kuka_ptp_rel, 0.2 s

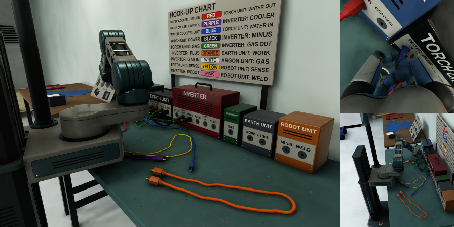R joints 3 -92 55 83 44 23 141, 459 463 54, 65 13 -75, 20 -98 0, 3, tips 0 -10 158, -14 0 128, 0 11 155, 23 0 97. Torso joints 590. Base. Camera -10 -726 391, 45 85 -28, 88 -47 -2

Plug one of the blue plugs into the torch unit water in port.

PTP_REL {A1 0.10, A2 0.41, A3 0.12, A4 -0.17, A5 -0.23, A6 -0.22, A7 -0.32}
GRIP(0.0)
